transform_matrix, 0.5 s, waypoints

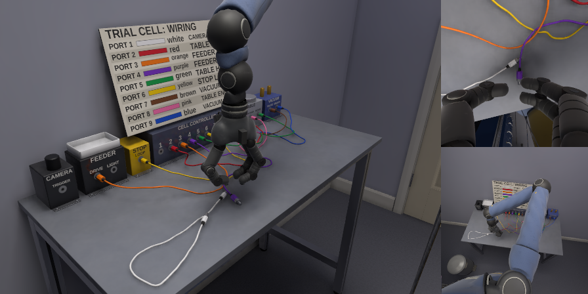R 572 -165 68, 0 0 -100, -67 -74 0, 20, tips 0 -22 159, 15 20 160, -15 21 160. Camera 329 552 505, 33 -85 -41, -93 -36 0
matrix: 0.739 -0.673 0.004 0.572 -0.673 -0.739 -0.002 -0.165 0.004 -0.001 -1.000 0.068; gripper: 0.020; thumb: 0.000 -0.022 0.159; index: 0.015 0.020 0.160; middle: -0.015 0.021 0.160

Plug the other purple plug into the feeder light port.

matrix: 0.767 -0.642 -0.003 0.560 -0.642 -0.767 -0.004 -0.168 0.000 0.005 -1.000 0.057; thumb: 0.000 -0.022 0.158; index: 0.015 0.021 0.160
